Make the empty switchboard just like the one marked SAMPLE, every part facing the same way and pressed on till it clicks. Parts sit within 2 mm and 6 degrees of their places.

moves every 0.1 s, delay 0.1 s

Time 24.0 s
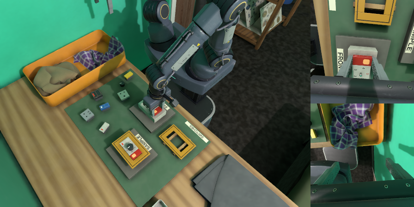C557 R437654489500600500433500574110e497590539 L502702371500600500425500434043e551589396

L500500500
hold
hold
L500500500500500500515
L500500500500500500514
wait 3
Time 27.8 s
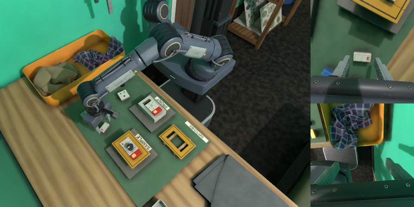C557 R437654489500600500432500574110e497590539 L444708355500600501451501413057e508620389

L502511500
L502505500
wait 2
L501499501500500500460
L501499501500500500460
L501500500500500501460
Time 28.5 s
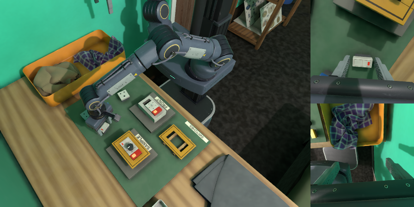C557 R437654489500600500432500574110e497590539 L444711355500600500451501413057e508621389

hold
L501499500500500500460
L501499500500500500490
L501499500500500500490
L501499500500500500490
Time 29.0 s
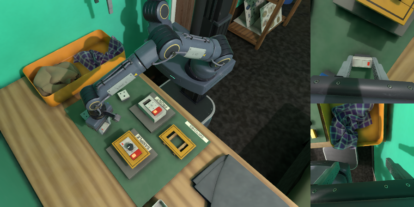C557 R437654489500600500432500574110e497590539 L444711355500600501451500413044e508621389

hold
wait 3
L501489501
L501478501
L501466501500501500500
L504458503500502500500
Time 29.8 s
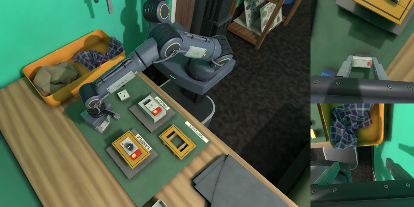C557 R437654489500600500432500574110e497590539 L444705355500600500451500413043e510618390

L512456507500504500500
L521462512500506500500
L533475518500507500500
L543487523500508500500
L547495525500509500500
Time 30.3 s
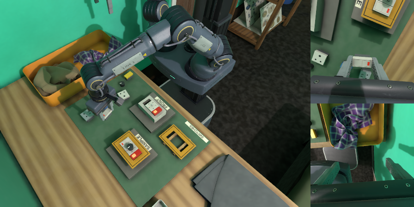C557 R437654489500600500432500574110e497590539 L455687361499600500442500418043e524601395

L548497526500509499500
L546498526500508499500e540478507
L544499527500508499500
L544500527500508500500
L541502525501507500500
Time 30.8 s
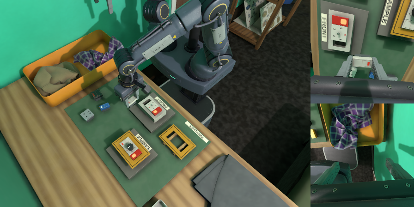C557 R437654489500600500433500574110e497590539 L480686376499600499430499429043e546589400

L532510519501505500500
L520518512500503499500
L509520506
L502516501
L500509499
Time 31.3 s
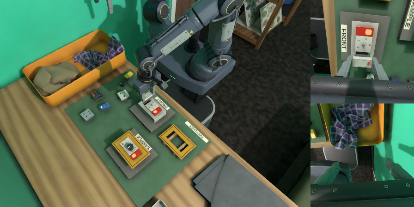C557 R437654489500600500433500574110e497590539 L491694383500600500425500434043e550587401

hold
hold
hold
L500499501
L500500502500501501500
L499502503
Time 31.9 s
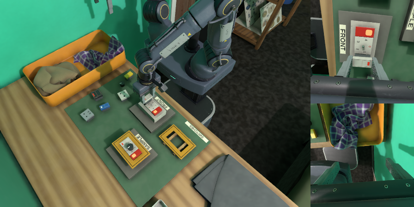C557 R437654489500600500432500574110e497590539 L491695383500600500425500434043e550588401

L500503502
L501504502
L501505501
L502505500
L502505500
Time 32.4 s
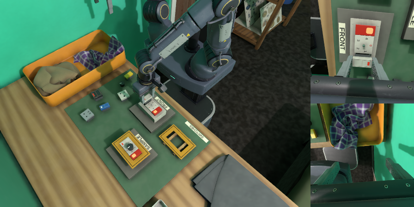C557 R437654489500600500432500574110e497590539 L491698384499600500425499434043e548588401

L502505501
L500505501
L500505500
L500506501
L500506502
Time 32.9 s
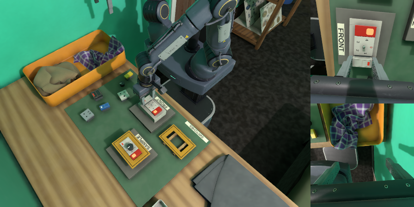C557 R437654489500600500432500574110e497590539 L491700383500600500425500434043e546589400

L499506502
L499508502
L499510502
L500499499500500500500
L501493499
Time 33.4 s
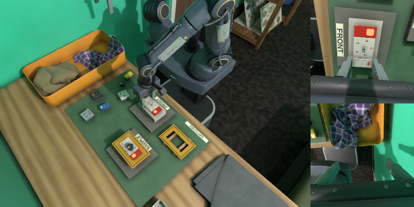C557 R437654489500600500432500574110e497590539 L491702384500600499425499434044e545589400

hold
L501498500
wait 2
L501499500
L501501500
L501502500
L501504500
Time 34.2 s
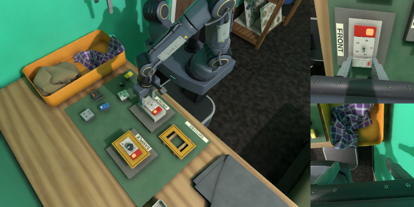C557 R437653489500600500432500574110e497590539 L491701384499600499425499434043e546589401

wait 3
L501502500
hold
hold
L501502500
L501503500
hold
hold
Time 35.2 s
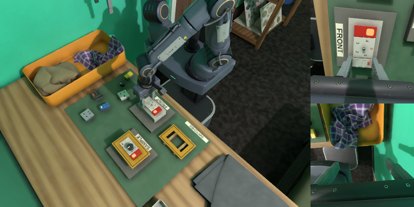C557 R437654489500600500432500574110e497590539 L491702384499600498425498434043e545589400

L501502501
hold
L501503501
hold
L502503501
hold
L502504500
L502504500500500499500
L502505500
hold
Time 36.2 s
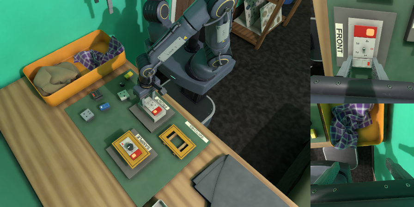C557 R437654490500600500433500574110e497590539 L491702384499600498425498434043e545589401

L502505500
L502505500
L502505500
L502505500
hold
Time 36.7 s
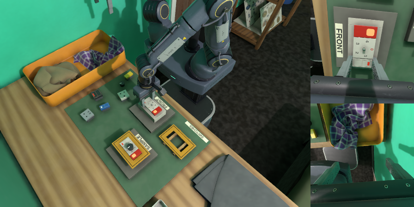C557 R437654490500600500432500574110e497590539 L491703384500600499425499434043e544589400

L502506500
L501500500500500500500
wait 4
L501500500500500500514
hold
hold
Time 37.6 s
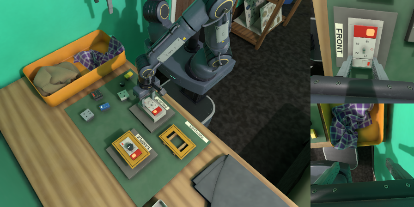C557 R437654489500600500432500574110e497590539 L491703384500600499425499434043e544589400

hold
hold
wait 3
L500498501
L500496502
hold
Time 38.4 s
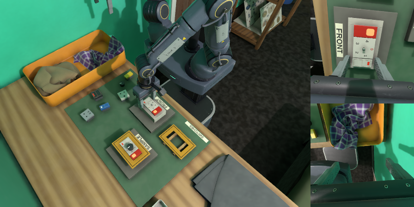C557 R437654489500600500432500574110e497590539 L490702384500600499425499434057e544589401

hold
L500499500
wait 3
L501500500500499500460
L501500500500499500460
L501499501500500501460
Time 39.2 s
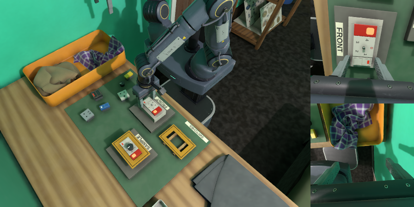C557 R437654489500600500432500574110e497590539 L490702384500600499425499433057e544589401

hold
L501499500500500500460
L501500500500500500490
L501500500500500500490
L501500500499500500490
hold
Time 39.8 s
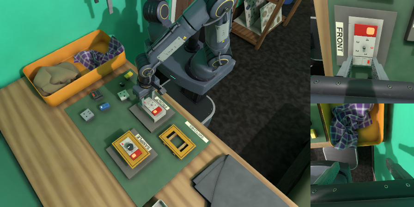C557 R437654489500600500432500574110e497590539 L490702384500600499425499434043e545589401

hold
L501500500500500500500
hold
hold
L502501500
L502503500
L502504500
L502505500
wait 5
L502503499
L502501499
L502500500
L502498500
hold
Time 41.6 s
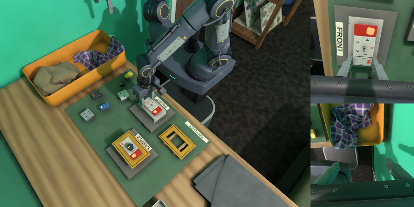C557 R436654489500600500433500574110e497590539 L490702384499600499425499434043e545589401

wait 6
L502499500500500500515
L502499500500500500514
hold
hold
hold
hold
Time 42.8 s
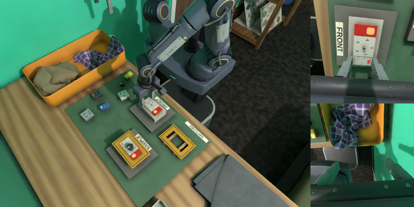C557 R437654489500600500432500574110e497590539 L490702384499600499425499434043e545589401

hold
hold
L500500500
hold
hold
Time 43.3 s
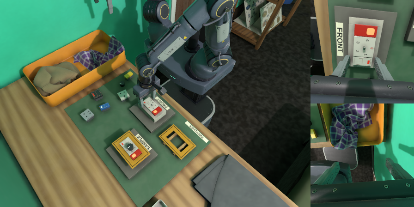C557 R437654489500600500432500574110e497590539 L490702384499600499425499434057e545589401

hold
L507499494
L512499488
L515500485
L513500486
L508499492
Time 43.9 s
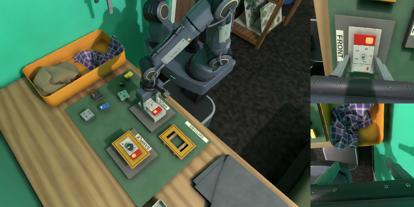C557 R437654489500600500432500574110e497590539 L495702379499600499425499433057e548589399

L503499497
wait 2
L501500501500500500460
L501500501500500500460
L501499500500500500460
L501499500
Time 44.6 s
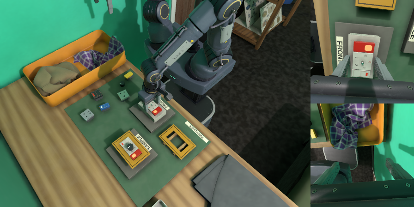C557 R437654489500600500432500574110e497590539 L496702377500600499425499434057e549589398

hold
L501500501500500500460
L501500500500500500490
L501500500500500500490
L501500500500500500490
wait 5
L501501501
L500502501
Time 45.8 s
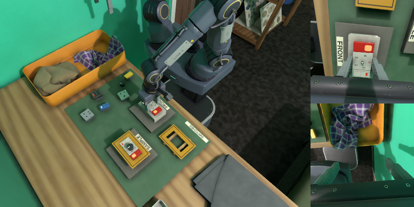C557 R437654489500600500432500574110e497590539 L496702377500600499425499434043e549589398

L500503501
L500504500
hold
hold
L500502500
L500500500
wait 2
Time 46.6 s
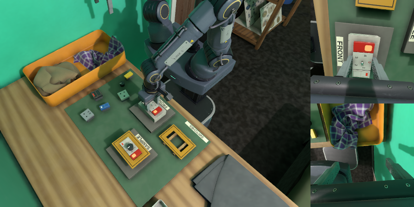C557 R437654489500600500432500574110e497590539 L496702377500600499425499434043e548589398

L500500500499500500514
hold
L500500500500500500500
hold
hold
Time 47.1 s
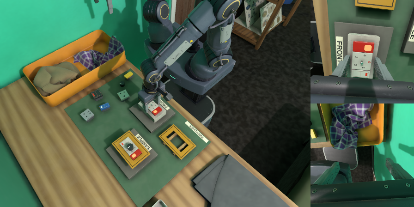C557 R437654489500600500433500574110e497590539 L496702377500600499425499434057e548589398

hold
L500488501
L498477503
L490470512500503500500
L480470523500507500500
L471480532500511500500
